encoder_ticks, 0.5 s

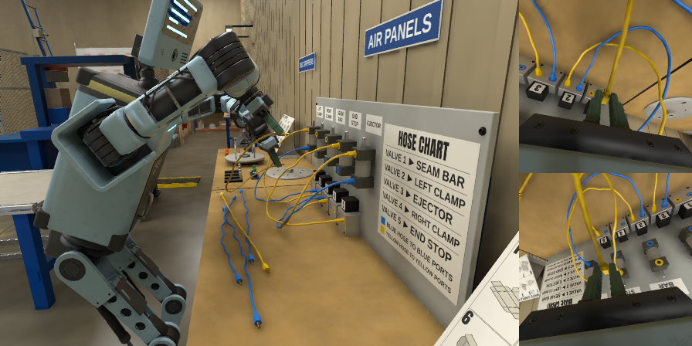R joints 146 17 -97 110 -99 93 -74, 498 -47 335, 62 -17 -77, 25 97 -1, 14. L joints 131 45 -110 117 -111 76 -89, 531 222 166, 43 12 -89, -26 97 1, 14. Torso joints 422. Base. Camera 331 -1044 466, 10 96 -26, 99 -11 -3
3714,2237,939,3302,919,3107,1202,14,3541,2559,791,3379,783,2916,1032,14,422,0,0,2048

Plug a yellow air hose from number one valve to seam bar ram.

3625,2085,931,3057,837,2992,1028,0,3435,2545,747,3241,708,2726,843,0,422,0,0,2048
